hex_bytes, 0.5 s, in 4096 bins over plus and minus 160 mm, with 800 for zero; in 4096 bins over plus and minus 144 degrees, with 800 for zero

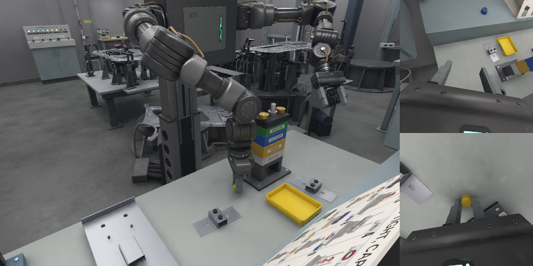R 112 509 623, 0 100 0, -10 0 99, 24. L 498 310 854, 9 70 -71, -99 0 -13, 66. Base. Camera 528, -1 45 89, 100 2 0

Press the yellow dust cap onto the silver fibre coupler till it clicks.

80680A76A800800800E11800800800800800800667800800800
